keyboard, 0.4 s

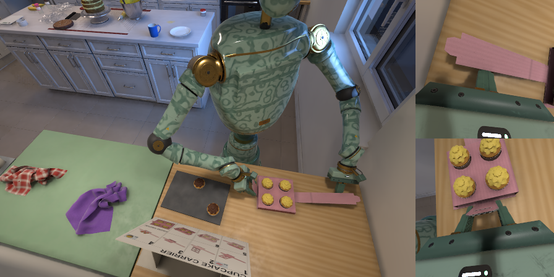R 175 898 403, 61 79 -11, -17 0 -98, 49. L 552 904 367, -9 84 -54, -98 0 17, 0. Base. Camera 940, -3 79 62, 100 4 0

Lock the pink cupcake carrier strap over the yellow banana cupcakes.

R> x10 L> a34 r41 w1 i1 j1
